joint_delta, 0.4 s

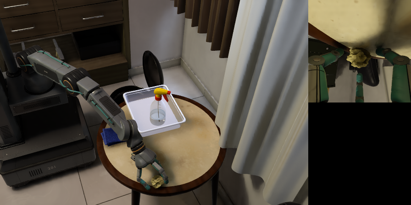R joints 64 74 38 -7 27 -66, 439 -781 519, 30 -63 -71, 93 5 35, 88, tips 0 -52 146, 45 26 147, -45 26 146. Torso joints 142. Camera 131 -1451 1666, 28 67 -69, 93 -37 2

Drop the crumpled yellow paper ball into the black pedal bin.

R500515476500510496493t500506500i496497500m504497500
